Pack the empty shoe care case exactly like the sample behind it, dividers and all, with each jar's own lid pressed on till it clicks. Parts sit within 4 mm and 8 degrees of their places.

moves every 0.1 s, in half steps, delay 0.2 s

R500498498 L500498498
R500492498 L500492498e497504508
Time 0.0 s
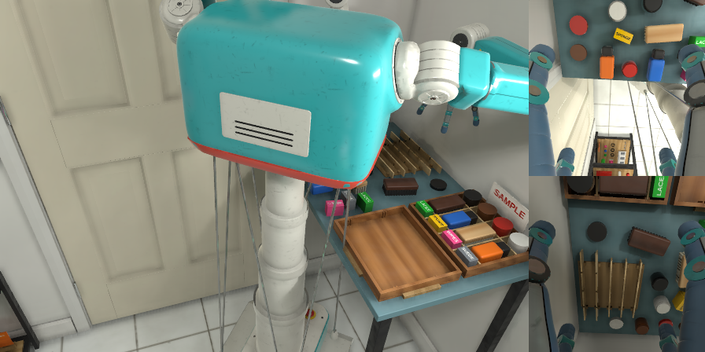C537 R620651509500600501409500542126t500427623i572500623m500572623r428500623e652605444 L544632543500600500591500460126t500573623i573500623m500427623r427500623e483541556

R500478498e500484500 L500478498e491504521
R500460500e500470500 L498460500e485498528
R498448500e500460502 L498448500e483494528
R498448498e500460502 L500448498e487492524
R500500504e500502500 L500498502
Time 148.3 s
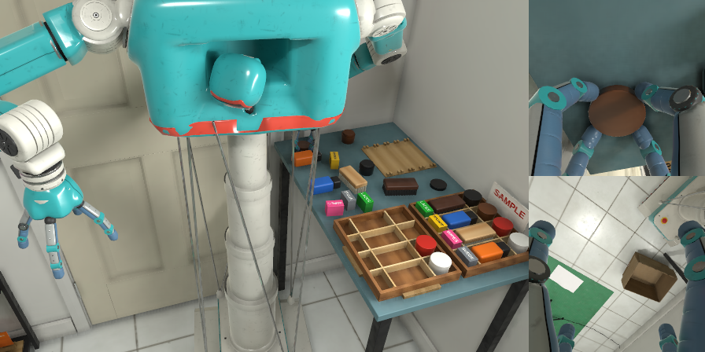C537 R413635377500600500599500512126t500427623i572500623m500572623r428500623e353590416 L530715569500600500573500431046t500530623i530500623m500471623r471500623e579615544

L502484498t500484494m500523490r523500490
L504460502
L510434503500498500500
L535428508500494500500
L568446516500488500500
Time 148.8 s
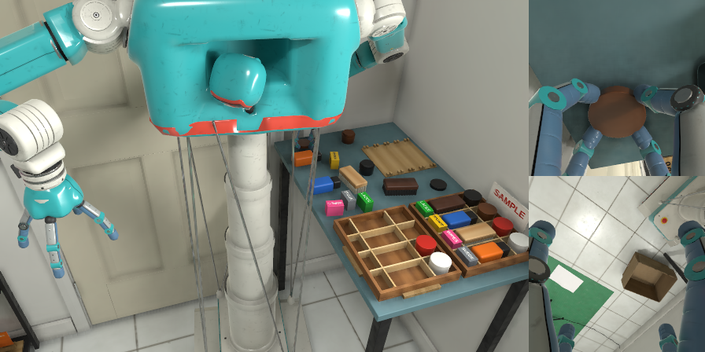C537 R413635377500600500599500512126t500427623i572500623m500572623r428500623e353590416 L531710569500600501573501431044t500529622i529500622m500472623r471500622e583610545

L600468524500482500500
L622486529500476500500
L625496531500476502500
L616498528500478500500e549480472
L587498522500484500500
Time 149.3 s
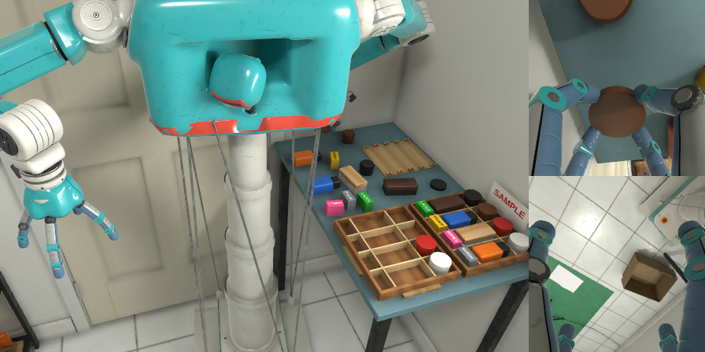C537 R413635377500600500599500512126t500427623i572500623m500572623r428500623e353590416 L554700575500600501583501444044t500529622i529500622m500472623r472500622e600598541

L552498514500490500500
L523498507
hold
hold
hold
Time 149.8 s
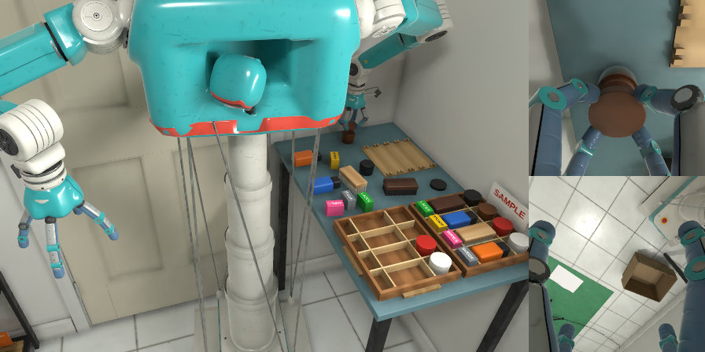C537 R413635377500600500599500512126t500427623i572500623m500572623r428500623e353590416 L571701579499600500588501452044t500529622i529500622m500472623r472500622e604596538

L498508498
L498520498
L498524500
L498520502
L498516500
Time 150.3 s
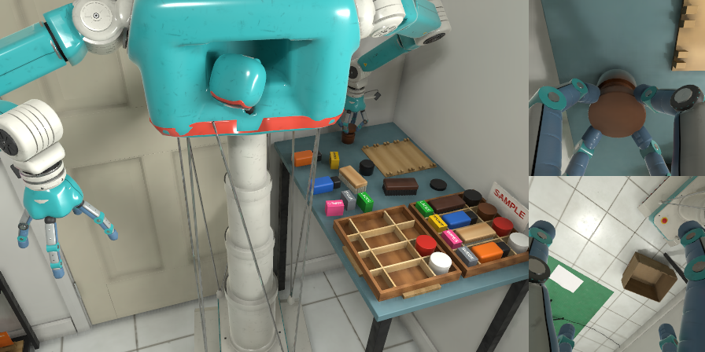C537 R413635377500600500599500512126t500427623i572500623m500572623r428500623e353590416 L571704578499600500588501452044t500529622i529500622m500472623r472500622e603599539

L500512500
L500508500
L500508500
L500510500
L500512500
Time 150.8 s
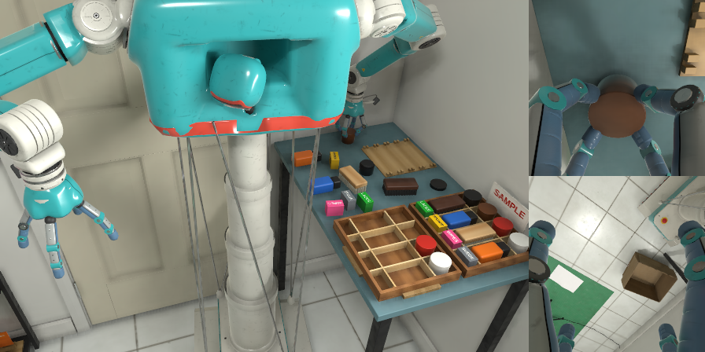C537 R413635377500600500599500512126t500427623i572500623m500572623r428500623e353590416 L570708578499600500588501452044t500529622i529500622m500472622r472500622e601601539

L500512500
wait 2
L500512500
L500516500
L500520500
L500520500
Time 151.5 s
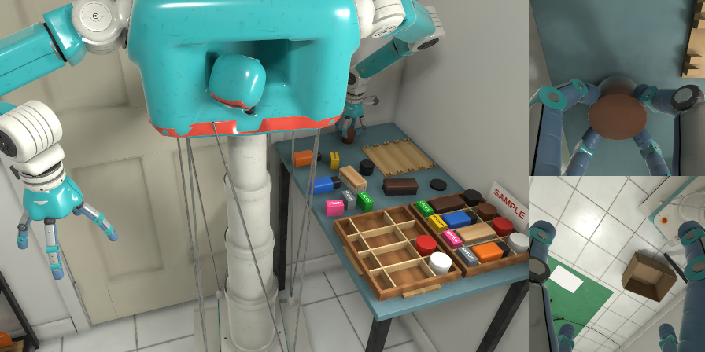C537 R413635377500600500599500512126t500427623i572500623m500572623r428500623e353590416 L570709578500600501588501452043t500529622i528500622m500472622r471500622e600602539

L500512500
L500502498
L500492498
L500478498
L502450496
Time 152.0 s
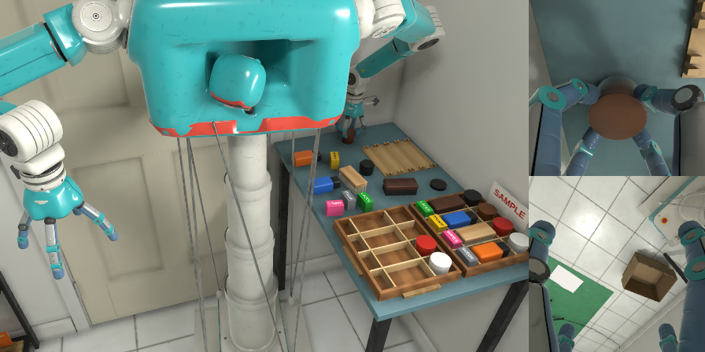C537 R413635378500600500599500512126t500427623i572500623m500572623r428500623e353590416 L570708578500600500588501452044t500529623i528500622m500472622r471500622e601602539

L503426492
L506426469
L513442440
L521466405
L524486380e555476441
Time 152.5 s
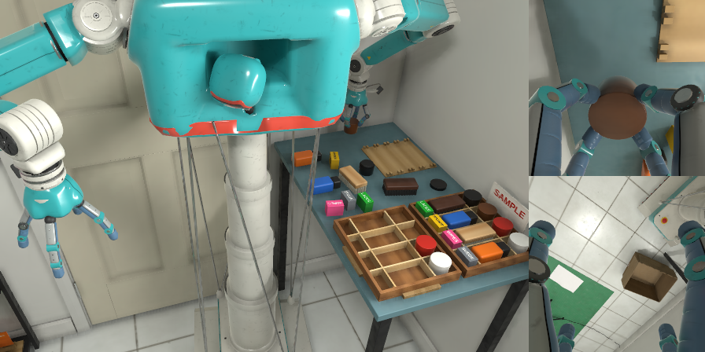C537 R413635378500600500599500512126t500427623i572500623m500572623r428500623e353590416 L572693572500600501588501452044t500529623i528500622m500472622r471500622e610590535

L526496370e551486435
L526498368e546486434
L526498366
L526498366
L528498366
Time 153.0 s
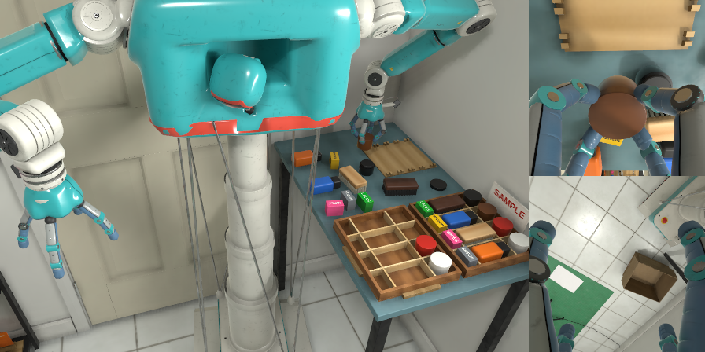C537 R413635377500600500599500512126t500427623i572500623m500572623r428500623e353590416 L578692538499600501588501452044t500529623i528500622m500472622r471500622e623584518

L528498366
L528500366
L526500370
L526498370
L526498368498498498500
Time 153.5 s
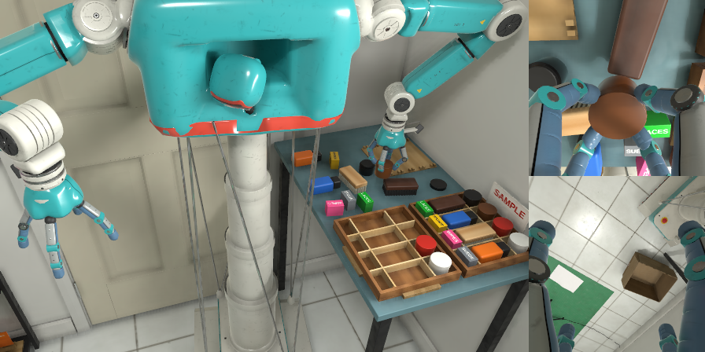C537 R413635377500600500599500512126t500427623i572500623m500572623r428500623e353590416 L585692501499600501588501452044t500529623i528500622m500472622r471500622e630581501

L528498368
L527498372
L524500384
L518504403
L513504438
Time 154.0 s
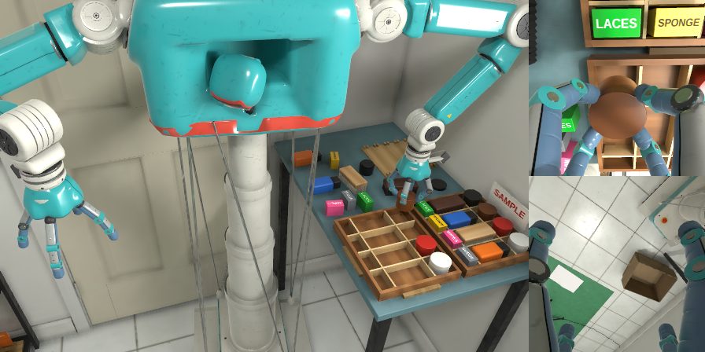C537 R413635377500600500599500512126t500427623i572500623m500572623r428500623e353590416 L592692466500600500588500453044t500529623i528500622m500472622r472500622e633581485

L506504469
L503502490
L500498498
hold
hold
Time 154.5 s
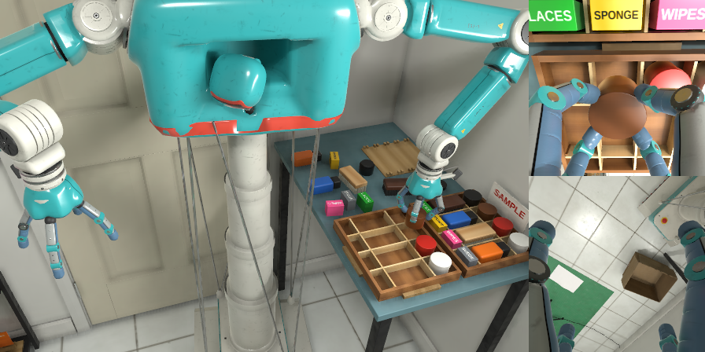C537 R413635377500600500599500512126t500427623i572500623m500572623r428500623e353590416 L594693457499600500588501453044t500529623i528500622m500472622r472500622e633583481

hold
L500512504
L503530506
L502540504
L502540502
L500534502
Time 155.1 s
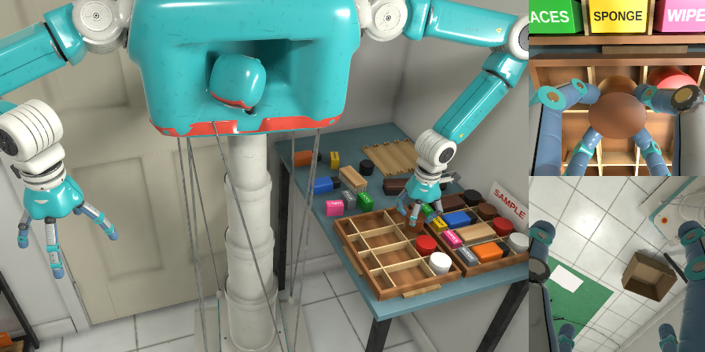C537 R413635377500600500599500512126t500427623i572500623m500572623r428500623e353590416 L594699458499600500588501453044t500529623i528500622m500472622r472500622e632588481

L498524502
L498514502
L500506500
hold
hold
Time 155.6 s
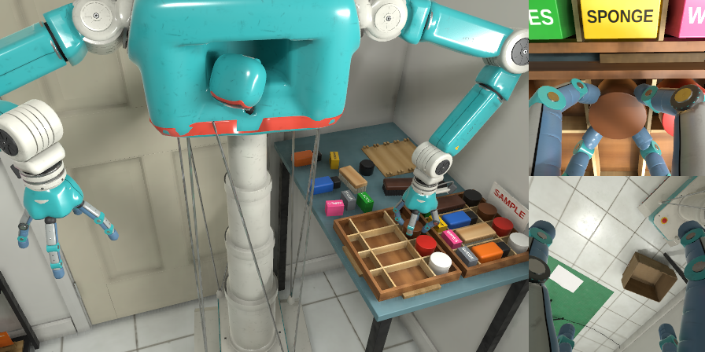C537 R413635377500600500599500512126t500427623i572500623m500572623r428500623e353590416 L594706458499600500588500453044t500529623i528500622m500472622r472500622e631594481

Lt500488496i482500494m501517494r517500494
Lt500496499i494500499m500506499r506500499
L500496500t500501500i501500500m500499500r499500500
Lt500502500i502500500m500498500r498500500
Lt500503500i503500500m500497500r497500500
L500492502t500504500i504500500m500496500r496500500
L500480502t500504500i505500500m500494500r495500500
L500468502t500503500
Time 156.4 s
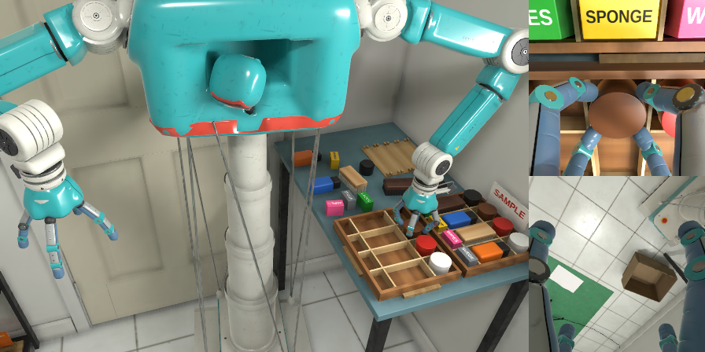C537 R413635377500600500599500512126t500427623i572500623m500572623r428500623e353590416 L594706458500600500588500453050t500532623i531500622m500469623r469500622e631593481

L497470506t500502500
L492478517500502500500i502500500
L479482543500506500500i501500501r499500501
L464484571502508500500
L453488596500510500500
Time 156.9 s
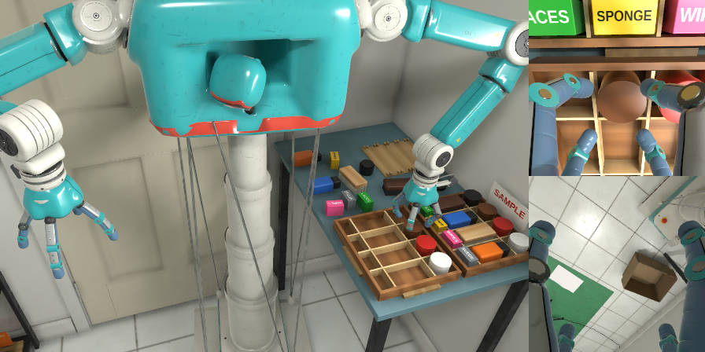C537 R413635377500600500599500512126t500427623i572500623m500572623r428500623e353590416 L593700460500600500588500452059t500536623i536500622m500464623r464500623e632589483

L445494611500512500500
L442496616500512500500
L440496618500512500500e483526557
L442496618500512500500
L442496618500512500500
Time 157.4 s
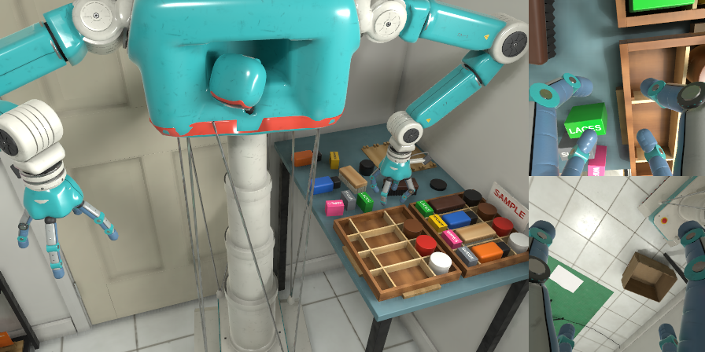C537 R413635377500600500599500512126t500427623i572500623m500572623r428500623e353590416 L580698488500600501582500443059t500536623i537500623m500464623r463500623e629594497

L442496618500514500500
L442496618500514500500
L442496616500512500500
L443496614500512500500
L450496603500512500500
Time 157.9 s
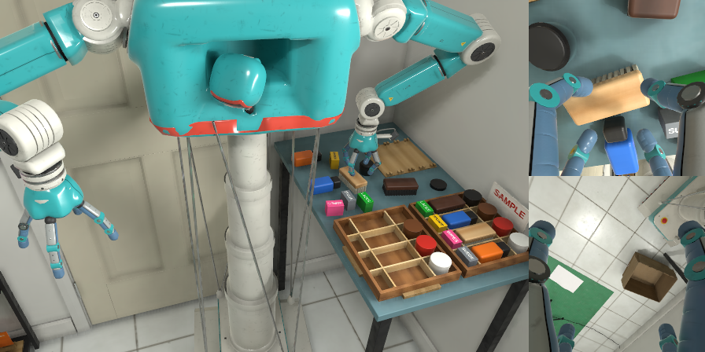C537 R413635377500600500599500512126t500427623i572500623m500572623r428500623e353590416 L564698520500600501575500434059t500536623i537500623m500464623r463500623e620600516

L458496584500510500500
L472496554500506500500
L487496528
hold
L498498502
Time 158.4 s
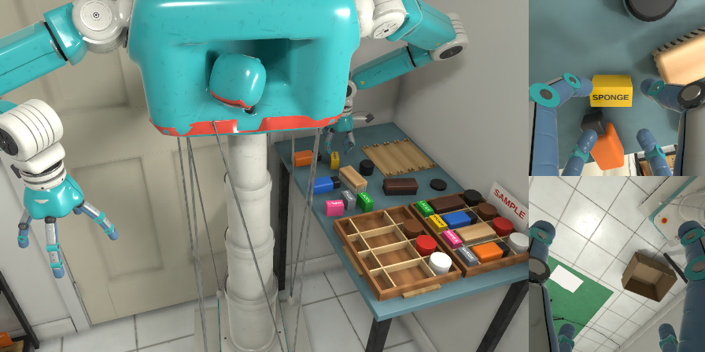C537 R413635377500600500599500512126t500427623i572500623m500572623r428500623e353590416 L553698541500600500569500428059t500536623i537500623m500464623r463500623e611603527

hold
hold
L502514500
L502530500
L500538498500498500500
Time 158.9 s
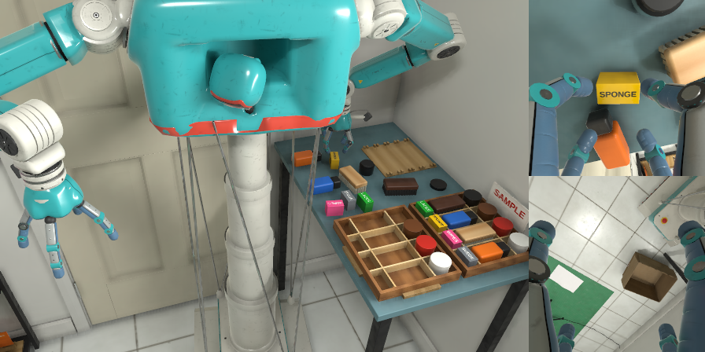C537 R413635377500600500599500512126t500427623i572500623m500572623r428500623e353590416 L553700542500600501569500428059t500536623i537500623m500464623r463500623e610604527

L500536500
L500526500
L502514502
hold
L500500500
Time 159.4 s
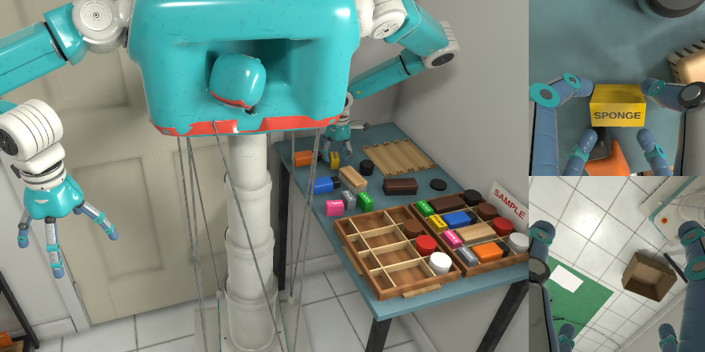C537 R413635377500600500599500512126t500427623i572500623m500572623r428500623e353590416 L553708542500600501570500428059t500536623i537500623m500464623r463500623e608609527

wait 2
Lt500496500i496500500m500503501r505500500
Lt500488500i488500500m500511501r513500500
Li488500500m500511500
Lt500488500i488500500m500512500r513500500
Lt500497499i495500498m500505498r505500498
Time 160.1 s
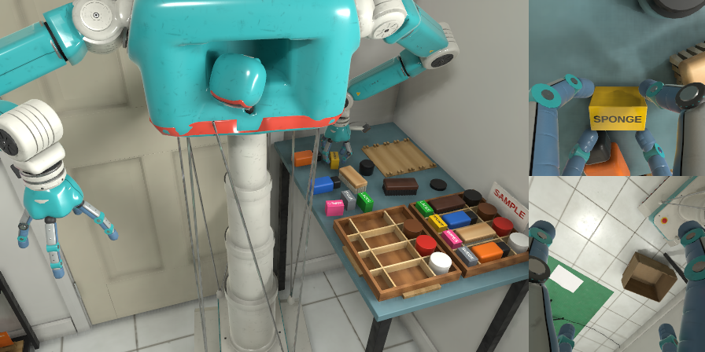C537 R413635377500600500599500512126t500427623i572500623m500572623r428500623e353590416 L553709542500600501570500428048t500530623i531500623m500468624r470500624e608609527

Lt500492496i488500495m500512495r513500494
Lt500486493i480500490m500521490r522500489
Lt500484492i478500489m500523489r524500487
Lt500485493i479500490m500521490r523500489
hold
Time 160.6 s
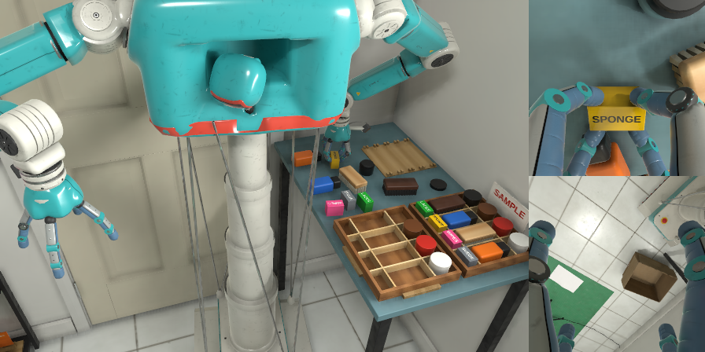C537 R413635377500600500599500512126t500427623i572500623m500572623r428500623e353590416 L554709542500600501570500428034t500524622i523500622m500476622r476500622e608609527

hold
L500486500m500520491e507496495
L500474498e511490495
L501452492
L502434480500498500500
L502440449500494500500
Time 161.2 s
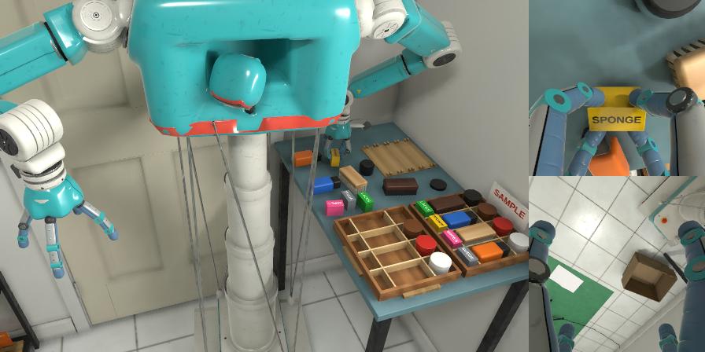C537 R413635377500600500599500512126t500427623i572500623m500572623r428500623e353590416 L553705542500600501570500428034t500523622i523500622m500476622r476500622e609608526

L502460417498492500500
L505482391498490500500
L505494374500488500500
L504498367500488500500
L504498367500488500500e518534433
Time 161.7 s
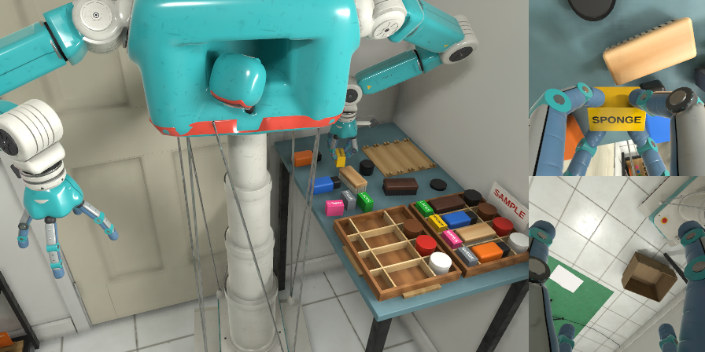C537 R413635377500600500599500512126t500427623i572500623m500572623r428500623e353590416 L554695518500600500575500434034t500523622i523500622m500476622r476500622e617604518

L504498367500488500500
L504498367500488500500
L504498369500488500500
L502498369500488500500i480501491r522501490
L504498369500488500500i480501491r522501490
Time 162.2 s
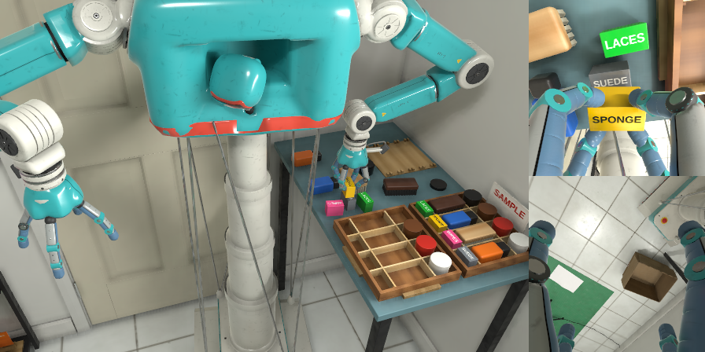C537 R413635377500600500599500512126t500427623i572500623m500572623r428500623e353590416 L555694482500600501582501443034t500523622i523500622m500476622r477500622e620613499

L504500371500488500500i480501491r522501490
L504502387500488500500i480501491r522501490
L503506405500490500500i480501491r522501490
L501506439i480502491r522502490
L500504470498498500500i480502491r522502489
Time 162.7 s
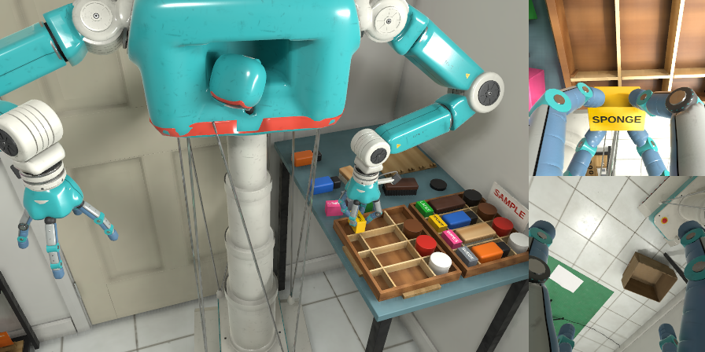C537 R413635377500600500599500512126t500427623i572500623m500572623r428500623e353590416 L555695450500600501588501452034t500523622i523500622m500476622r477500622e618620479

L501502490i480502491r522502489
Li480502491r522502489
Li480502491r522502489
Li480502491m499520491r522502489
Li480502491m499520491r522502489
Li480502491m499520491r522502489
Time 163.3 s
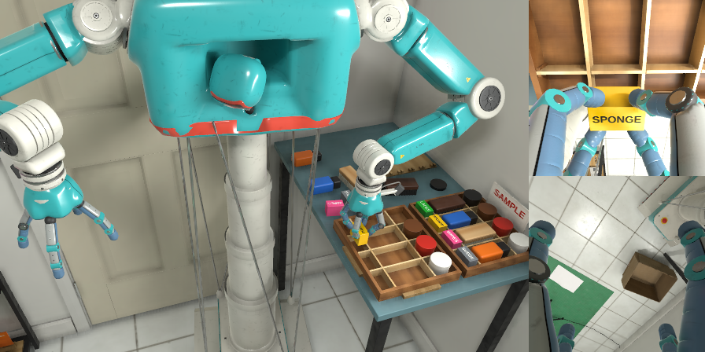C537 R413635377500600500599500512126t500427623i572500623m500572623r428500623e353590416 L555696446499600500588501452034t500523622i523500622m500476622r477500622e618621477

L500498502t500487495i483502493m499518493r520502491
L500510502t500490496i486502495m499514495r516502493
L502524504t500492497i489502496m499511496r513502495
L502534504500498500500t500493498i491502497m499509497r511502496
L500536504t500494498i492502497m499508497r510502496
L500528502t500495498i493502498m499507498r509502497
L500520500i494502498m499506498r509502497
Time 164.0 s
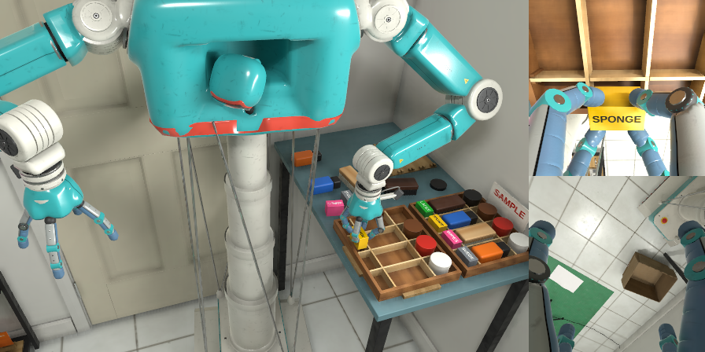C537 R413635377500600500599500512126t500427623i572500623m500572623r428500623e353590416 L556703446499600500588501453035t500524622i524500622m500476622r476500623e616623478

L500512500t500495498i494502498m499505498r508502497
L500504500i495502498m499505498r508502497
L500502500t500496498i495502498m499505498r508502497
Li495502498r507502497
Li495502499m499504499r507502498
Lt500496499i495502499m499504499r507502498
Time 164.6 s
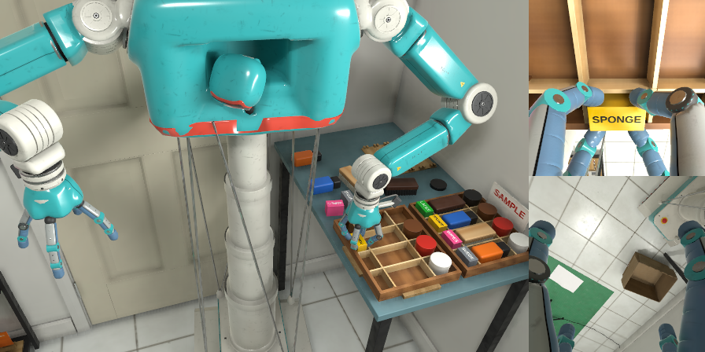C537 R413635377500600500599500512126t500427623i572500623m500572623r428500623e353590416 L556707446499600500588501453037t500525622i525500622m500475622r475500622e615624478

Lt500497499i496502499m500503499r505502498
L500500502t500499500i499501500m500501500r502501500
L500498502t500501500i501500500m500499500r499500500
Lt500502500i502500500m500498500r498500500
L500496500t500503500i504500500m500497500r497500500
Lt500504500i505500500m500496500r496500500
L500492500t500508500i508500500m500492500r491500500
L500480500t500507501i507500501m500493501
L500468502i505500501
L501468506500504500500r498500501
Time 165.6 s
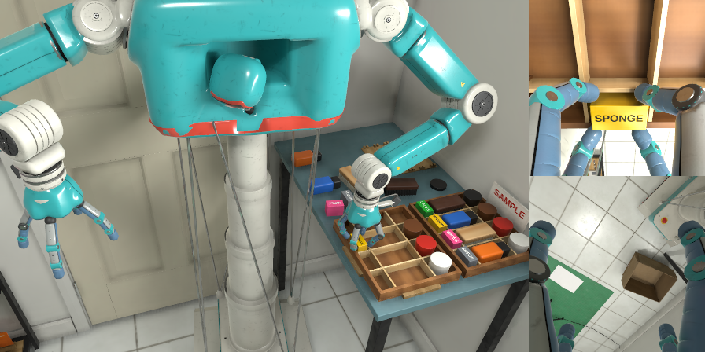C537 R413635377500600500599500512126t500427623i572500623m500572623r428500623e353590416 L556706446499600500588501453049t500531622i531500622m500469622r469500623e615624478

L502476516500508500500
L499476540500520500500
L500476568500532500500
L499482595500544500500
L500492613500554500500
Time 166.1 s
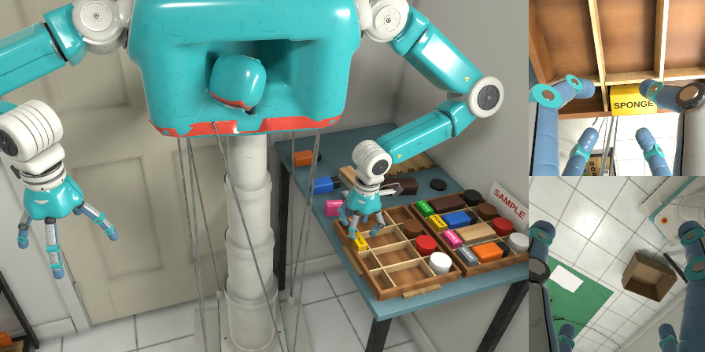C537 R413635377500600500599500512126t500427623i572500623m500572623r428500623e353590416 L556699452499600500583500444056t500535623i534500623m500465623r465500624e618621479

L501496621500558500500
L500496619500558500500
L498496603500550500500
L500496581500540500500
L500496552502524500500
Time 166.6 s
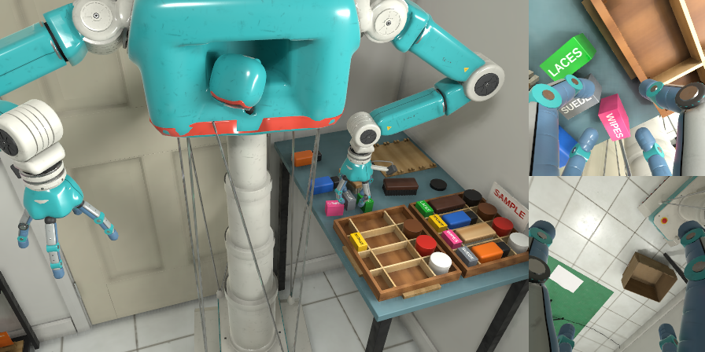C537 R413635377500600500599500512126t500427623i572500623m500572623r428500623e353590416 L556698485500600500542500409056t500535623i535500623m500465623r465500624e621613493

L501498526502512500500
L501498510
hold
hold
hold
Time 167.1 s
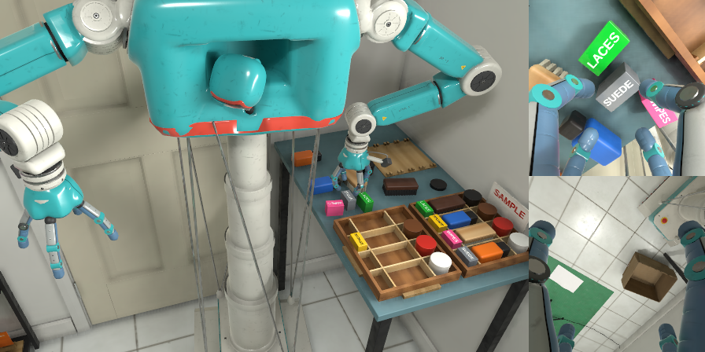C537 R413635377500600500599500512126t500427623i572500623m500572623r428500623e353590416 L557698492500600501531501405056t500535623i535500623m500465623r465500624e622612495

Lt500502501i503500501m500498501r497500500
Lt500511503i514500502m500489503r482500502
Lt500521503i536500500m500475503r465500499
Lt500531500i548500492m500467500r446500488
Lt500528497i543500487m500471497r454500484
Lr474500488
Li514500491r489500492
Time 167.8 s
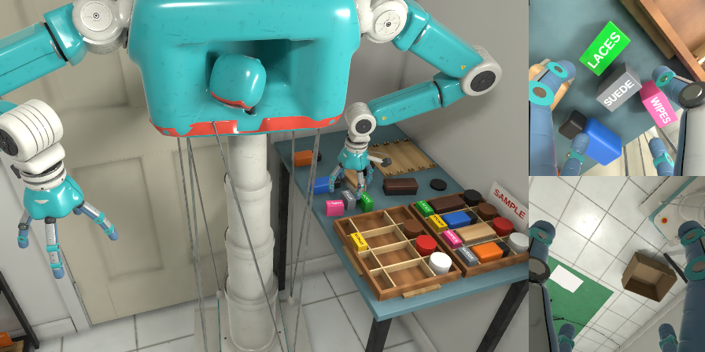C537 R413635377500600500599500512126t500427623i572500623m500572623r428500623e353590416 L557698492500600501531501405107t500560626i572500623m500439626r425500622e622612495

Li508500495r494500495
Lt500501500r495500496
L500498500t500490501i505500496m500508500
L500500500t500487500m500512500
L500504498
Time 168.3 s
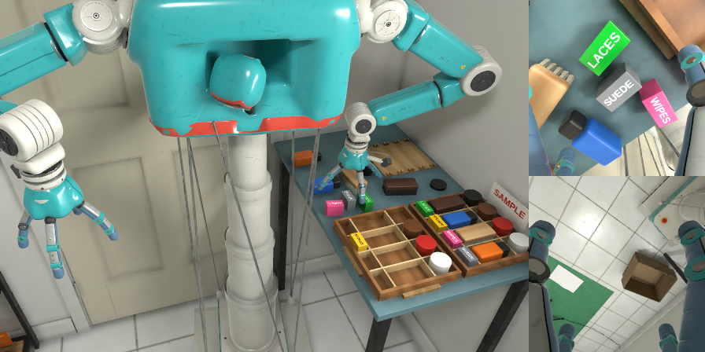C537 R413635377500600500599500512126t500427623i572500623m500572623r428500623e353590416 L557698492500600501531501405126t500572623i593500611m500427623r405500609e622612495

L500508498498502500500t500492499m500510499
L502514500t500494500m500510500
L500520500t500495500m500511500
L500524500t500495500m500512500
L500528500t500494500m500511500
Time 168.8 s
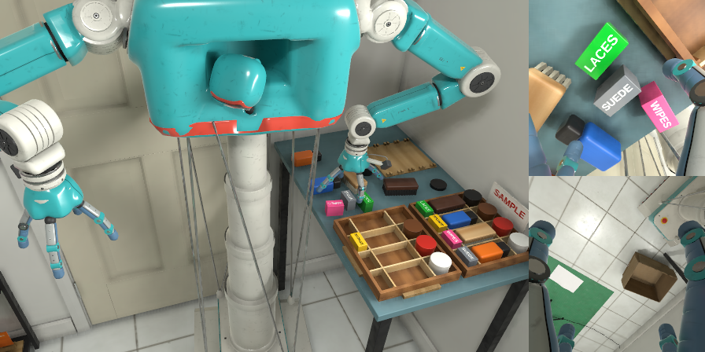C537 R413635377500600500599500512126t500427623i572500623m500572623r428500623e353590416 L557701492500600500530500405098t500556623i596500609m500445623r404500609e621614495

L500526500t500493500m500511500
L500518500t500492500m500510500
L500508500t500492500m500505500
L500502500t500493500m500504500
hold
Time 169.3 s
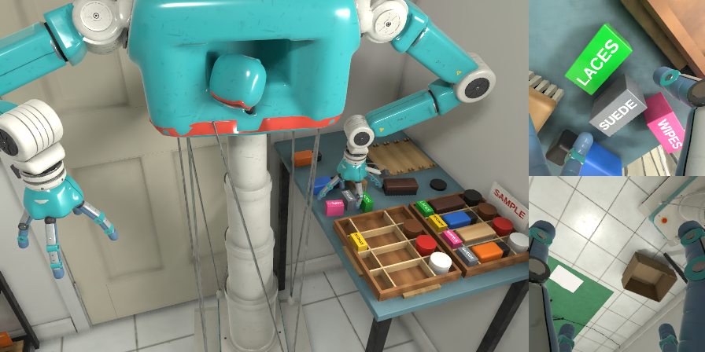C537 R413635377500600500599500512126t500427623i572500623m500572623r428500623e353590416 L557708491500600500530500405074t500547623i596500608m500460623r404500609e619617494

Lt500495500
Lt500499500m500502500
Lt500494499i499500501m500510498r501500501
Lt500493500i501500500m500508500r499500500
Lt500488500m500512500
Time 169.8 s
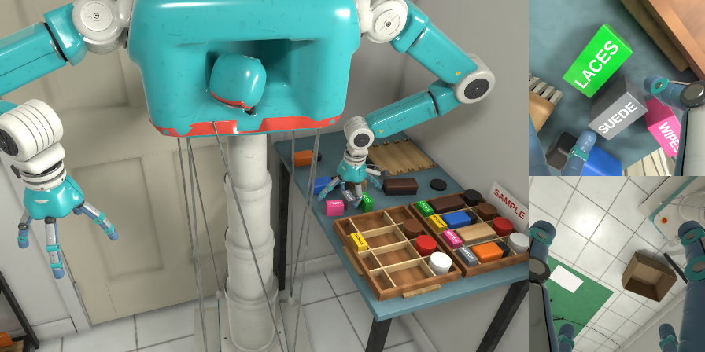C537 R413635377500600500599500512126t500427623i572500623m500572623r428500623e353590416 L557708491500600500530500405062t500539623i596500609m500464623r404500609e619617494

Lt500489500m500506500
Lt500490500m500505500
Lt500497499i499500501m500506498
Lt500492497i497500503m500516494r501500501
Lt500486493i495500504m500526488r504500503
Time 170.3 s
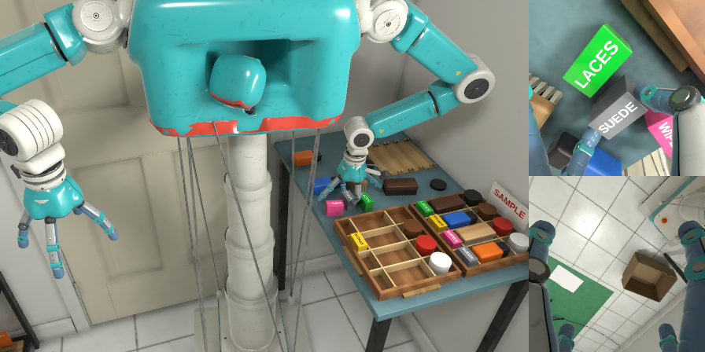C537 R413635377500600500599500512126t500427623i572500623m500572623r428500623e353590416 L557708491500600500530500405044t500529624i597500608m500471624r405500610e619617494

Lt500483493i494500505m500526488r506500505
Lt500482492i494500504r506500505
Li495500504m500525489r505500504
Li495500504r505500504
Lt500483493i494500504
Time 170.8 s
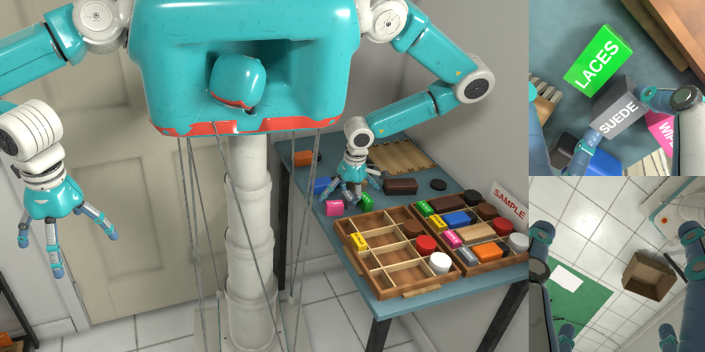C537 R413635377500600500599500512126t500427623i572500623m500572623r428500623e353590416 L557708491500600500530500405042t500529623i589500614m500474623r411500615e619617494

L500492500
L500482500
L500464500i496500502r501500501
L500440498i495500503
L504430481
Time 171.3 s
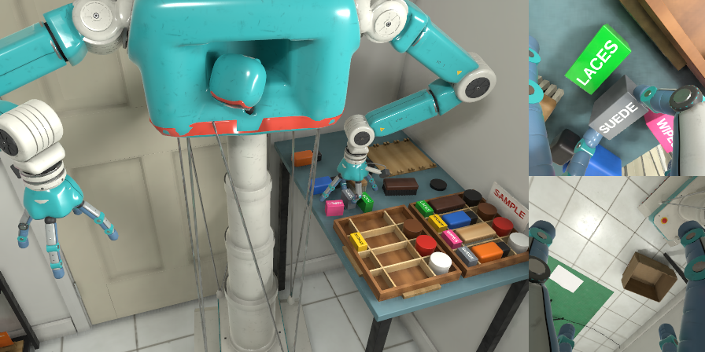C537 R413635377500600500599500512126t500427623i572500623m500572623r428500623e353590416 L557706491500600500530500405042t500528623i583500618m500473623r414500617e619616494

L507436455
L509456424
L510478396
L514492379500502500500
L513498374
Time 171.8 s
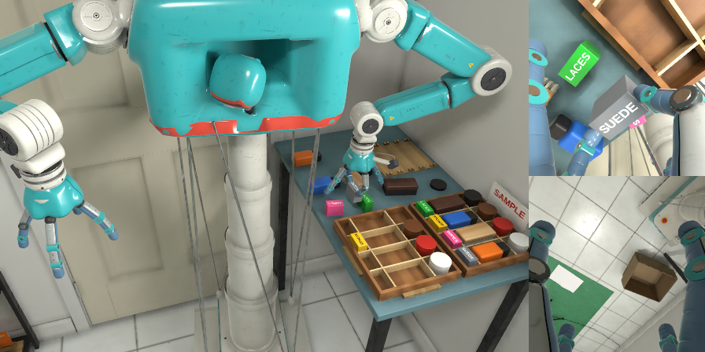C537 R413635377500600500599500512126t500427623i572500623m500572623r428500623e353590416 L559692476500600500530500405042t500528623i578500621m500473623r416500618e625610486

L515498371
L514498369
L514498369500502500500
L513498372
L512500382
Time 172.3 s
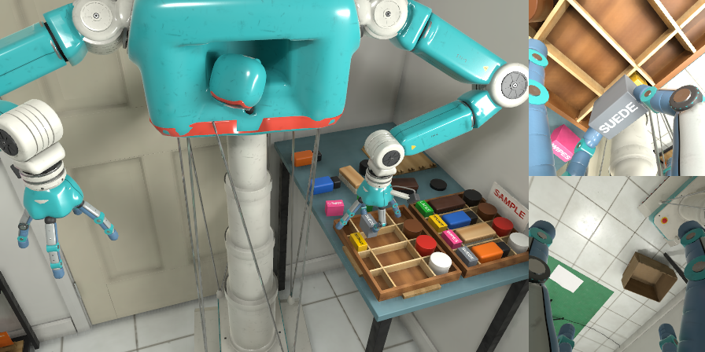C537 R413635377500600500599500512126t500427623i572500623m500572623r428500623e353590416 L562692441500600500529500404042t500528623i578500621m500473623r416500618e624608463

L512504398
L509508426
L505506459
L502504484
hold
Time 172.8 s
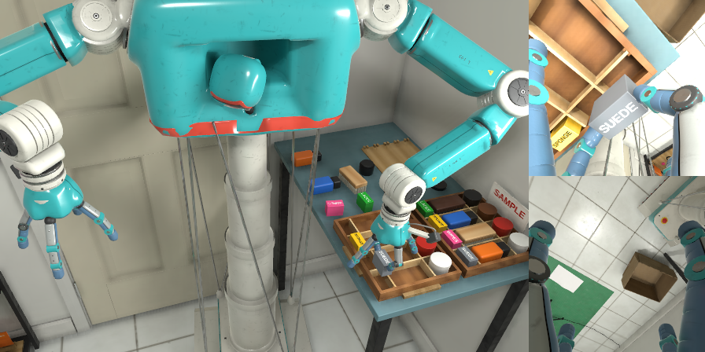C537 R413635377500600500599500512126t500427623i572500623m500572623r428500623e353590416 L564693418499600501528501404042t500528623i578500621m500473623r416500618e621607451

hold
hold
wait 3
L498496504
hold
L500498502
